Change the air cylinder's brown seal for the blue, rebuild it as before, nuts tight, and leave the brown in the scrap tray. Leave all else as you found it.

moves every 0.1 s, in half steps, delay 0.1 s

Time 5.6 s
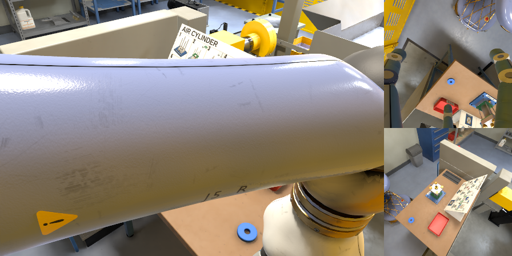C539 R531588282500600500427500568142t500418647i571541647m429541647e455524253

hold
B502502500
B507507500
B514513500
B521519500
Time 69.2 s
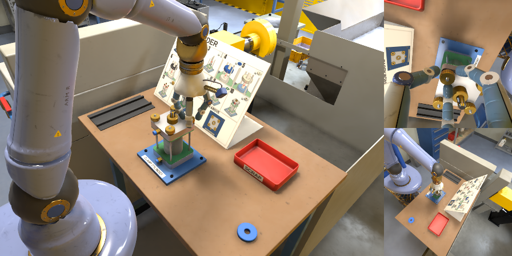C539 R503621404500600499408500461031t500476647i521511647m480512647e457526346

R500500502500552500500
R500500500500556500500
R500500500500556500500
R500498500500558500500
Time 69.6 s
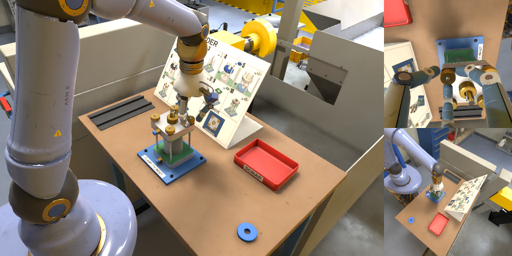C539 R503622404500600499400500501031t500476647i521511647m480512647e457526346

R500498500500556500500
R500500500500556500500
R500500500500556500500
R500500500500544500500
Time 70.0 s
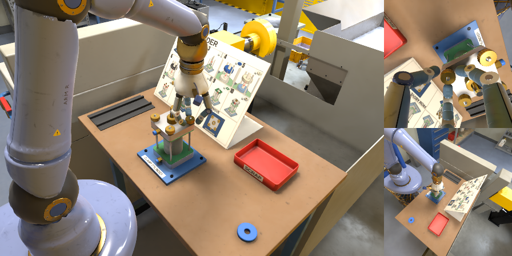C539 R503621404500600499410500543031t500476647i521511647m480512647e456526347

R500500500500520500500
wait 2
R500498500500500500500
hold
R500500500
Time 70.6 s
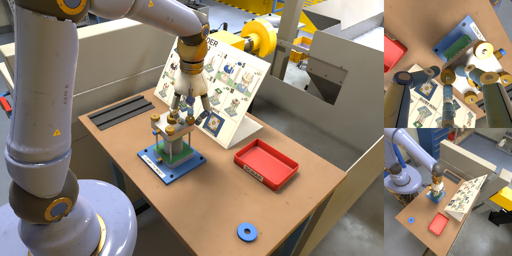C539 R503621404500600499414500552031t500476647i521511647m480512647e456526347

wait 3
Rt500505500i494497500m505497500
hold
Rt500505500m505497500
Rt500501500i498499499
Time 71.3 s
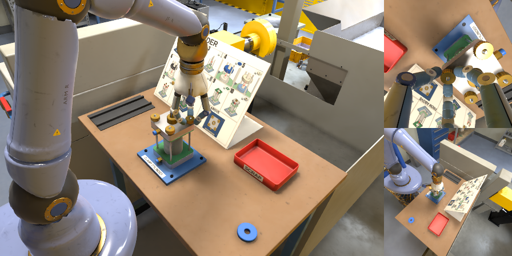C539 R503621404500600499414500551023t500480647i517509647m484509647e456526347

Rt500504498i494497497m505497497
Rt500507497i490494495m509495495
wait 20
R500498500500488500500
R500498500500464500500
R500498500500448500500
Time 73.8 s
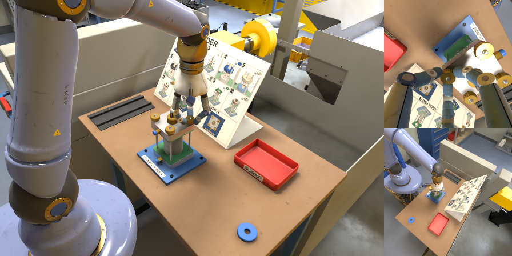C539 R503621404500600499411500545022t500481647i516510647m484509647e456526347

R500498500500442500500
R500500500500442500500
R500500500500444500500t500507497i490493495m510496496
R500498500500444500500t500508496i489492494m511496495
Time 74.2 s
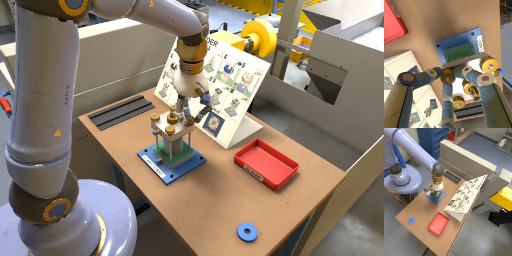C539 R503622404500600499400500503022t500481647i516510647m484508646e457526346

R500498500500442500500t500509496i488491493m512495494
R500498498500442500500
R500498498500456500500
R500498500500480500500i489491494
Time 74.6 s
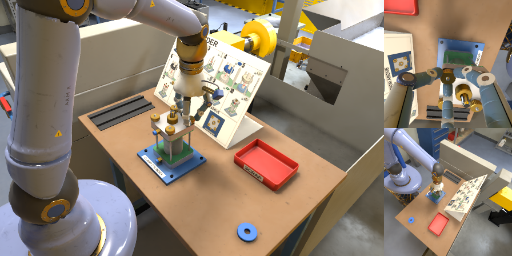C539 R503622404500600499408500461021t500481646i516510647m484509646e457526345

Rt500505498i492493496m509497496
hold
hold
Rt500506497i491493495
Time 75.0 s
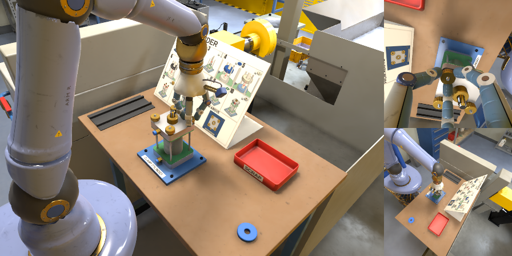C539 R503621404501600499410500457022t500481646i516510647m484509646e457526346

Rt500507497i490492495m510496496
Rt500508497i489491494m511496495
R500496500m512495494
R502496500
R502496500t500509496
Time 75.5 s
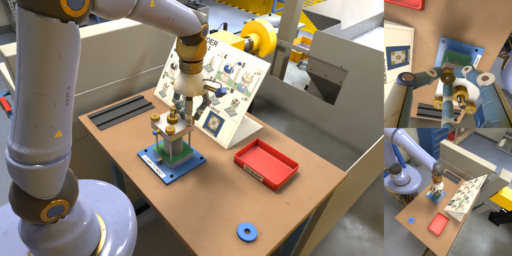C539 R503621404500600499410500457021t500481646i516509647m484509646e457526346

R500500500
hold
hold
hold
hold
hold
Rt500507497i490492494m510496495
hold
hold
Rt500506498i491495496m507496497
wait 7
Rt500503499i495497498m504498498
Rt500501500i499500500m501500500
Rt500499500i501500500m499500500
Rt500498500i501501500m499501500
Rt500498500i502501500m498501500
Rt500497500i502501500m498501500
Ri502501500m498501500
Ri502501500m498501500
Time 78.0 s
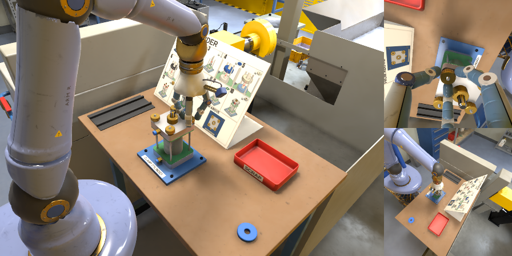C539 R503621404501600499410500457030t500476647i520512647m480511647e457526346

Ri501500500
Ri501500499
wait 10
R500494500t500495500i504502500m496503500
R500488500t500493500i506503500m494504500
R500486500
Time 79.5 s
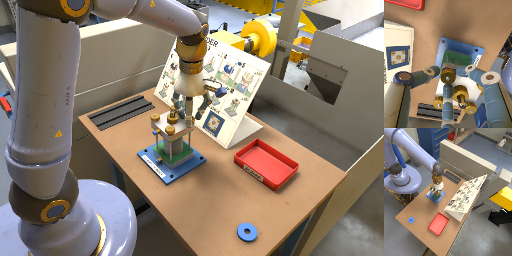C539 R503621404501600499410500457036t500474647i522513646m478513647e457526345

R502486500
R506488497
R511490491
R513494489
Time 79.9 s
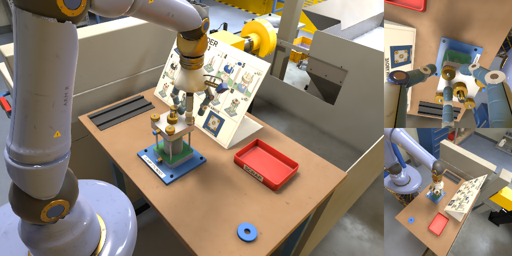C539 R504618404501600499410500457045t500469647i526515647m474515647e456526344

R515496490502500500500
R515498492
R511500495
R504500498
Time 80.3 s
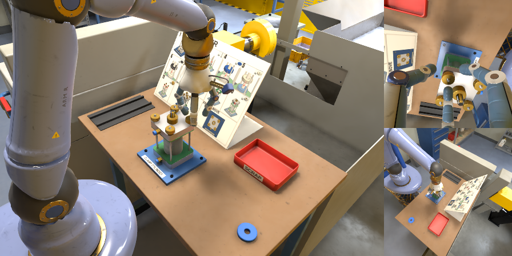C539 R507617402500600500410500457045t500469647i526515647m474515647e457526344

hold
hold
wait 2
R500502500
R498504500
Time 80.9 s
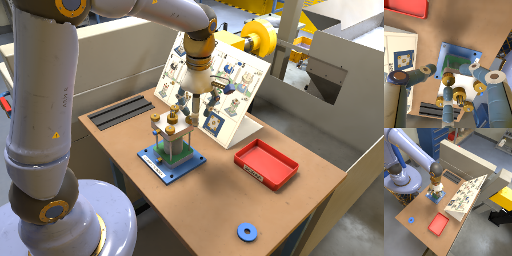C539 R507617402500600500410500457045t500469647i526515647m474515647e457526344

R498506500
R500506500
hold
R500500500
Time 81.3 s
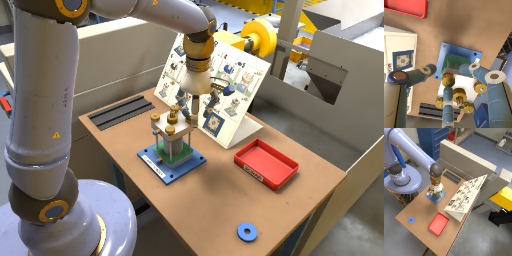C539 R507618402500600500410500457045t500469647i526515647m474516647e457526344

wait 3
Rm499499500
hold
R500500498
R499500494
R497502490
R498502486m500501500
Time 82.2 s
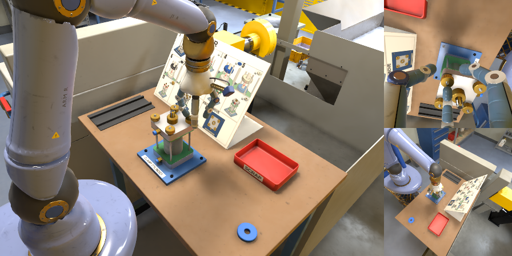C539 R507618401500600500410500457045t500469647i526515647m473514646e457526343

R499502486
R503502486m501502500
R507502487m501502500
R511502487
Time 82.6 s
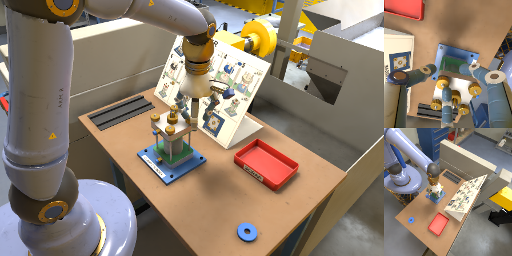C539 R507618398500600500410500457046t500469647i526515647m472515646e456525342

R513502491m503501500
R514502498
R516502502
R516502504
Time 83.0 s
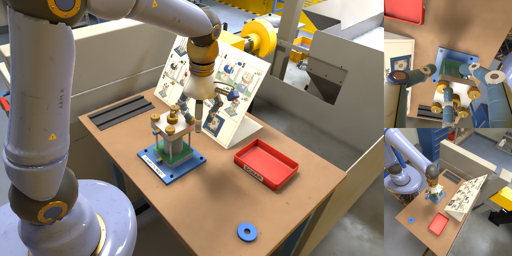C539 R510618397500600500410500457045t500469647i526515647m474517646e457526343

R513502507500500500500
R511502511
R509502513m500497501
R504502515
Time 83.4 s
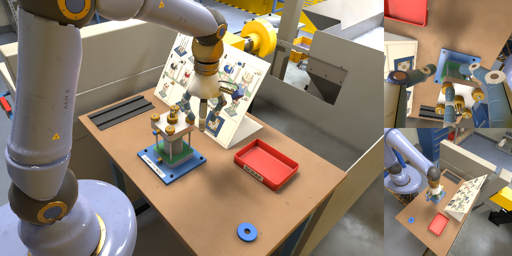C539 R512618399500600500410500457044t500469647i526515647m476517646e459527344

R501502514m498497501
R497500514
R493502513m495500501
R487502511
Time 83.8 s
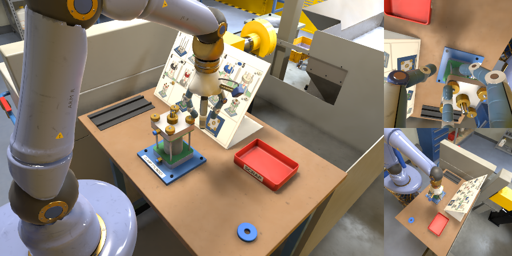C539 R512619402500600500410500457041t500469647i526515647m478512645e460527346

R485502506m493503502
R486502502m493506502
R484502498m492508503
R483502494m491509503
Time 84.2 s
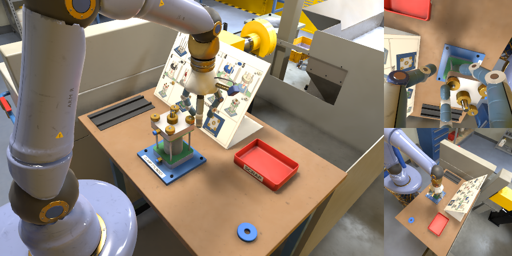C539 R509619403500600500410500457042t500469647i526515647m475510645e459527345

R485502492m492509503
R489502489m494509503
R493504487m495509503
R498504486m498506502
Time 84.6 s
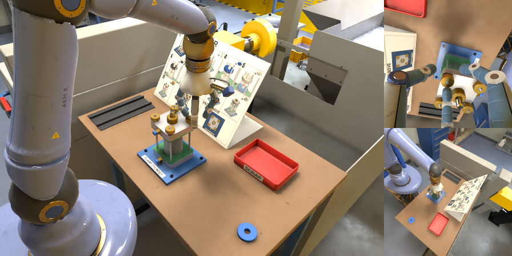C539 R506619400500600500410500457049t500469647i526515647m469519648e457526343

R501498486m503498499
R503498486m505495498
R507502487
R513504489m504496499
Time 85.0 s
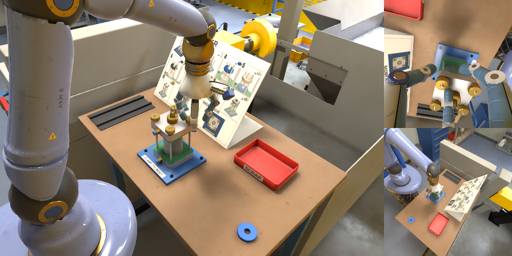C539 R507619398500600500410500457049t500469647i526515647m469519648e456525342

R517502494m505495498
R517502496m507492498
R518502500m507490497
R519502506m507490498
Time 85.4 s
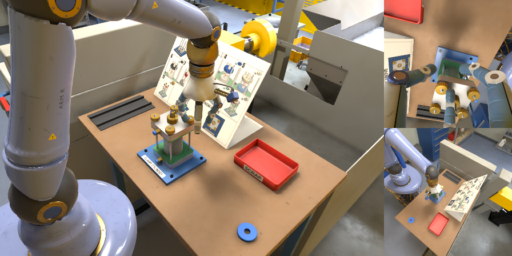C539 R509619396499600500410499456047t500469647i526515647m474522647e457526343

R517502512m505490498
R513502513m501492499
R507500513m498495500
R502500514m496500501
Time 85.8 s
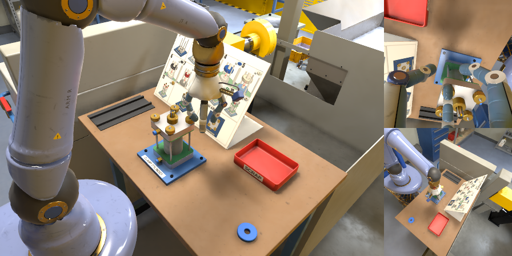C539 R512619399500600500410500457041t500469647i526515647m478511645e460527344

R499502514m496503502
R495502513m496505502
R491502513m494506502
R487504511m493507503
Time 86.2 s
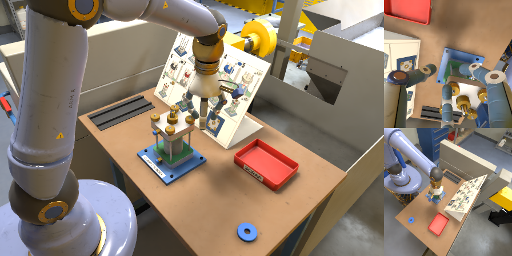C539 R512619402500600500410500457040t500469647i526515647m480510644e461527346

R485502506m491508504
R481502504m488510505
R480502500m487512505
R480504496m485515505
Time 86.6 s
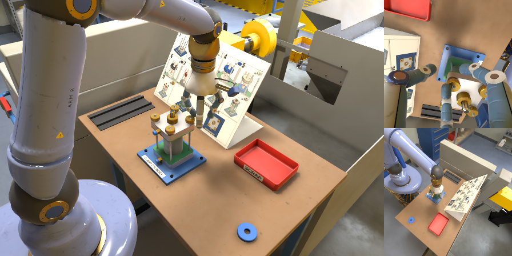C539 R509619403500600500410500457040t500469647i526515647m479508644e459527345

R483506492m485516505
R490506495m486514505
Rm487514505
Rm487515505
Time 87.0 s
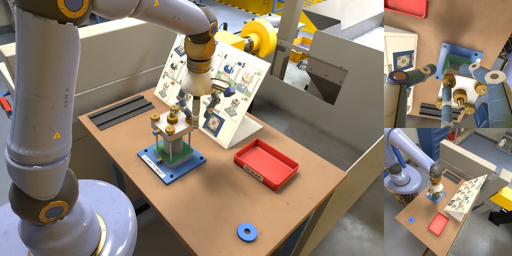C539 R507619402500600501410500457043t500469647i526515647m475512645e458526344

Rm487515505
Rm487516505
Rm487516505
Rm487517504
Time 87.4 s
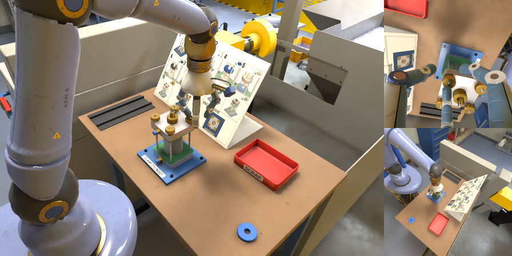C539 R507618402500600501410500457044t500469647i526515647m474513646e458526344

R494506499m487517504
R494504499498502500500
R496500500498506500500
R498492500498516500500m506493498
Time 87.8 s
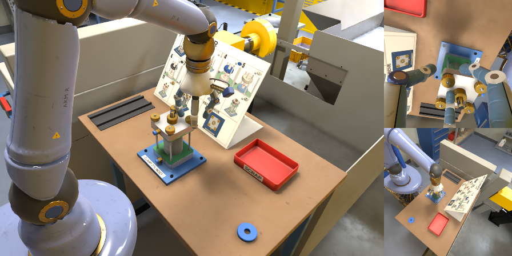C539 R507619402500600500409500459056t500469647i526515647m462529650e457526344

R496492500498526500500m510487497
R492496503500532500500m510488497
R490498503500534500500
R488500503500534500500
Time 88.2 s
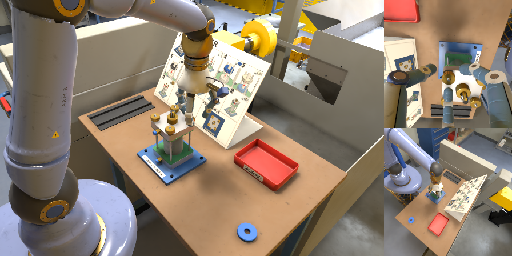C539 R505617402500600500402500481046t500469647i526515647m472516647e456526344

R488502503500534500500
R490504503500530500500
R494506501500526500500
R498508500500516500500
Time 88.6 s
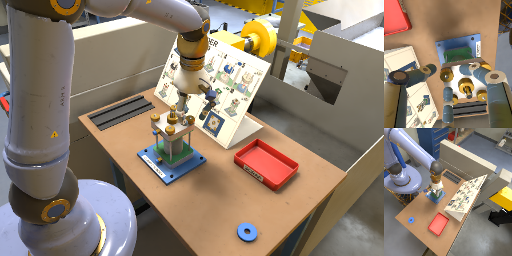C539 R503618402500600500400500505045t500469647i526515647m473516647e455526344

R500508500
R500506500
R500506500
hold
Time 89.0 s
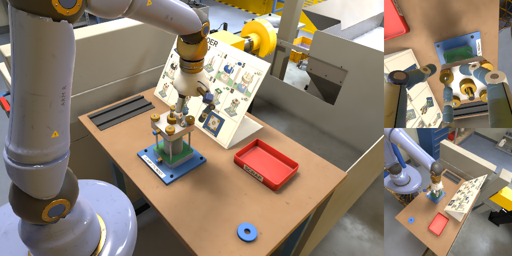C539 R503620403500600500400500507045t500469647i526515647m473516647e456526344

hold
hold
R495498489
R490498481
R493498475
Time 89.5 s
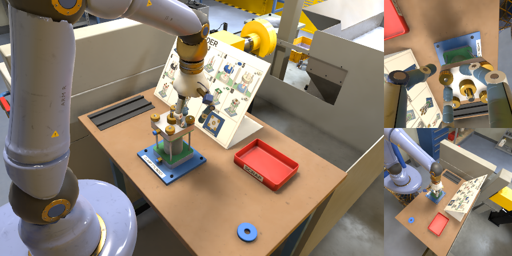C539 R502620401500600500400500507045t500469647i526515647m473516647e454525343

R499498476
R502498478
R502500480
R506500483
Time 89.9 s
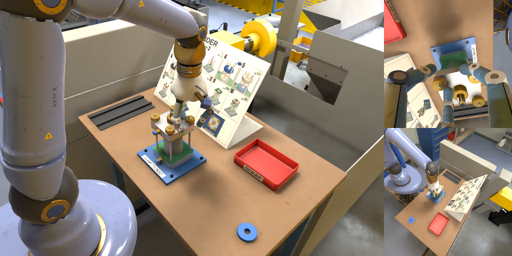C539 R502620396500600500400500507045t500469647i526515647m473516647e452524340

R512498485
R513498487
R515500492
R517500494
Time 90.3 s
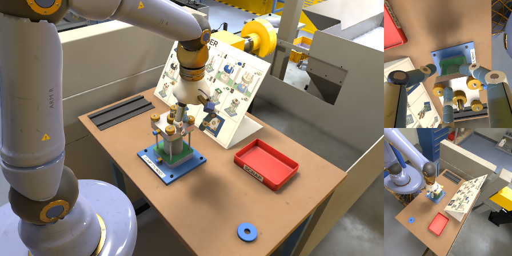C539 R504620393500600500400500507045t500469647i526515647m473516647e452524340

R519500496m500498500
R520500500
R519500506
R517500510
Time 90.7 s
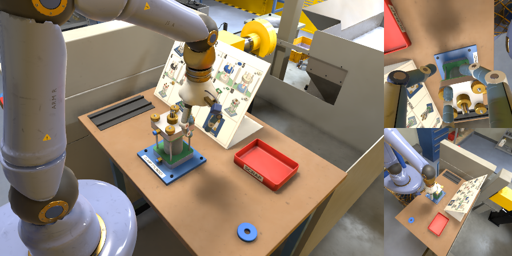C539 R508620392500600500400500507045t500469647i526515647m474515647e455525341

R515498512
R511500513
R506500517
R500500516
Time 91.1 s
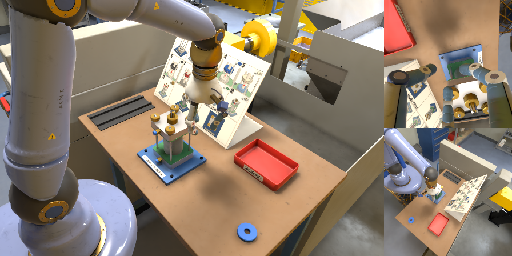C539 R511620395500600500400500507044t500469647i526515647m474515647e457526343

R498498518m499501500
R494498517
R490500517
R486500515
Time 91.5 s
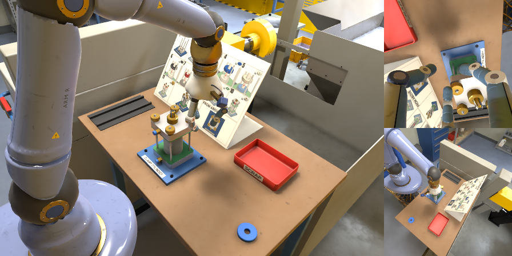C539 R510619399500600500400500507044t500469647i526515647m474514646e458526345

R485498510
R483500506
R481502504m500503501
R484502500
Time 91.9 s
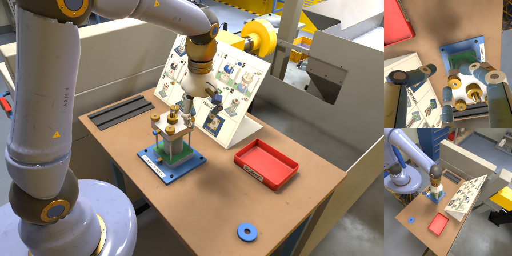C539 R507619401500600500400500507045t500469647i526515647m473514646e457526345

R485502494
R485500490m501502500
R485500486m502501500
R488498483
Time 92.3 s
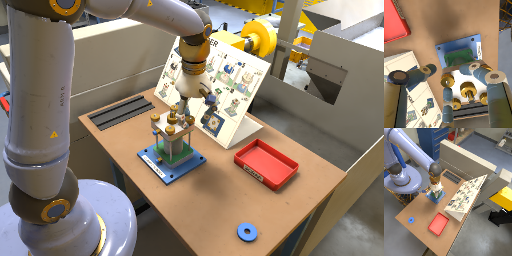C539 R503620400500600500400500507047t500469647i526515647m472517647e454525343

R492498481m503499499
R498498482
R504500482m501498499
R508500483
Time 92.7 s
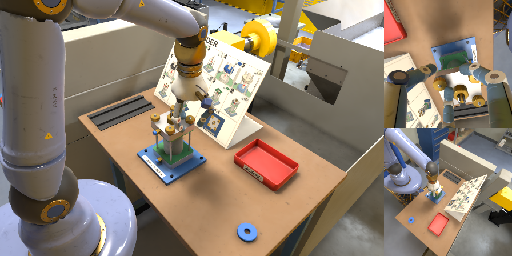C539 R502619396500600500400500507045t500469647i526515647m474516647e452524340

R510498483m499499500
R512500485
R513502489
R517500494
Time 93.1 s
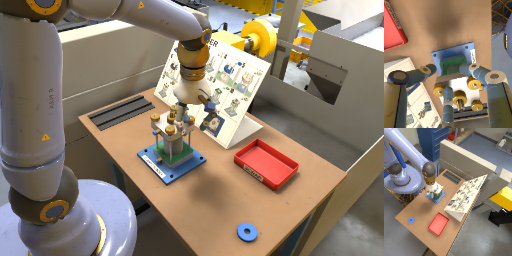C539 R504620393500600500400500507045t500469647i526515647m474515646e452524340

R519498496
R518498500
R518500504
R515500510
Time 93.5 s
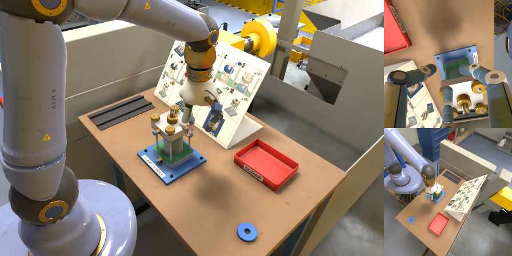C539 R508619392500600500400500507045t500469647i526515647m474515646e455525341

R513500513
R510500517
R506500521
R502498520
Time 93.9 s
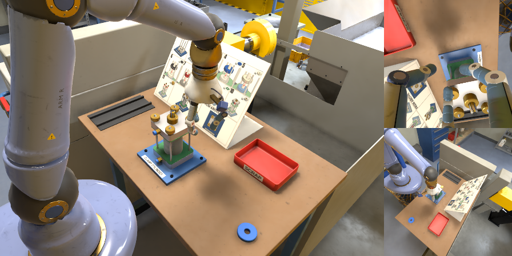C539 R511619395500600500400500507045t500469647i526515647m474515646e457526343

R498498520
R494500517
R492498515
R489498511
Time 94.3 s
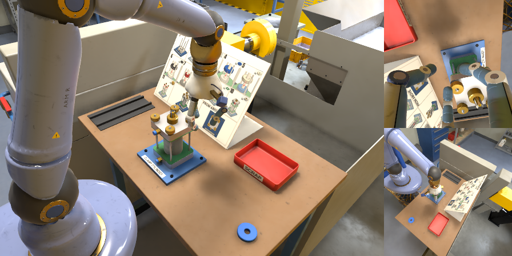C539 R510619400500600500400500507045t500469647i526515647m474515646e458527345

R485500508
R481500506
R479500504
R480500498
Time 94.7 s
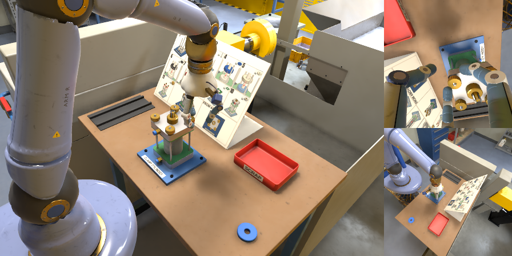C539 R507619401500600500400500507045t500469647i526515647m473515646e457526345

R485500494
R492498497
hold
hold
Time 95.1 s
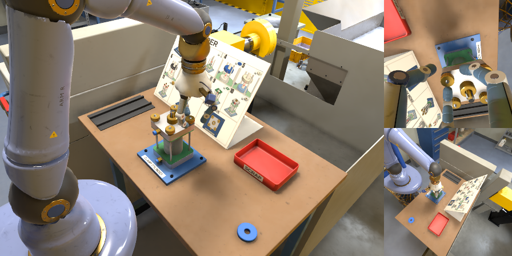C539 R504619401500600500400500507045t500469647i526515647m473515646e455526344

R498500500500508500500
R498500504500518500500
R497500508500524500500
R497502510500530500500
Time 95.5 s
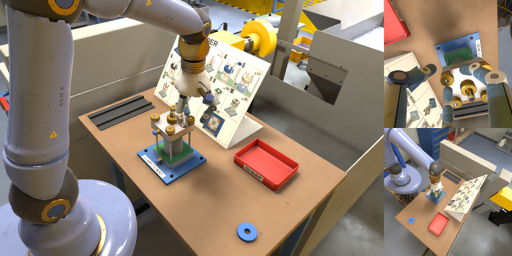C539 R504619401500600500401500516045t500469647i526515647m473515646e455526344

R497504508500534500500
R497504508500534500500
R497506506500532500500
R500508504500530500500
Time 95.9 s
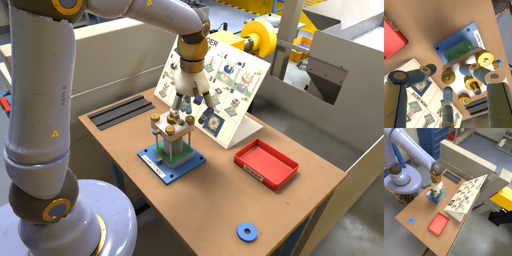C539 R503620403500600500408500540045t500469647i526515647m473515646e456526345

R500508500500526500500
R500506498500520500500
R500504500500512500500
hold
